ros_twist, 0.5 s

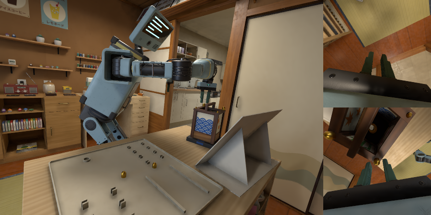R 579 -153 238, 0 0 -100, -99 -13 0, 29. L 380 434 239, 0 0 -100, -1 100 0, 20. Base. Camera 265 -1092 360, 4 98 -19, 100 -2 9

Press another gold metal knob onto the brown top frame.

right_twist: {linear: {x: -0.129, y: -0.177, z: 0.020}, angular: {x: -0.01, y: 0.01, z: 0.14}}
right_gripper: {position: 0.032}
left_twist: {linear: {x: 0.000, y: 0.000, z: 0.000}, angular: {x: 0.00, y: 0.00, z: 0.00}}
left_gripper: {position: 0.020}
cmd_vel: {linear: {x: 0.000, y: 0.000}, angular: {z: 0.000}}
